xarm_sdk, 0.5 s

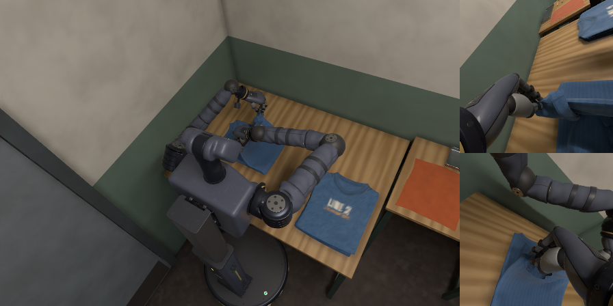R 379 156 997, 4 17 -98, 21 96 17, 0, tips 13 36 124, 22 49 125, 4 50 127, -12 47 122, -28 49 109. L 588 162 1005, 5 -7 -100, -56 83 -9, 0, tips 14 -39 125, 21 -54 127, 4 -53 128, -13 -47 122, -28 -49 109. Base. Camera -276 -457 2243, 38 41 -83, 54 -82 -16
right.set_servo_cartesian([379.0, 156.4, 996.8, 170.0, 0.2, 167.8])
right.set_gripper_position(0)
right.move_thumb(13.4, 35.7, 124.0)
right.move_index(21.9, 49.5, 125.4)
right.move_middle(3.6, 49.6, 126.8)
right.move_ring(-12.4, 47.0, 121.7)
right.move_little(-27.5, 48.9, 109.1)
left.set_servo_cartesian([588.2, 161.8, 1005.3, -174.8, 0.1, -146.0])
left.set_gripper_position(0)
left.move_thumb(14.1, -38.9, 124.9)
left.move_index(21.0, -54.2, 126.6)
left.move_middle(3.5, -52.6, 128.0)
left.move_ring(-12.7, -47.0, 121.9)
left.move_little(-27.7, -48.7, 109.1)
base.move(0.0, 0.0, 0.0)

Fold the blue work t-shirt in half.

right.set_servo_cartesian([379.6, 215.1, 935.9, 169.9, 0.3, 167.7])
right.move_thumb(21.3, 78.4, 99.2)
right.move_index(17.3, 23.6, 111.1)
right.move_middle(5.5, 34.4, 117.6)
right.move_ring(-12.4, 46.9, 121.6)
right.move_little(-27.5, 49.3, 109.0)
left.set_servo_cartesian([588.5, 222.4, 941.4, -177.0, 0.2, -142.7])
left.move_thumb(21.2, -84.1, 97.1)
left.move_index(18.7, -25.9, 112.2)
left.move_middle(5.1, -34.1, 118.1)
left.move_ring(-12.7, -47.5, 121.9)
left.move_little(-27.6, -48.7, 109.1)
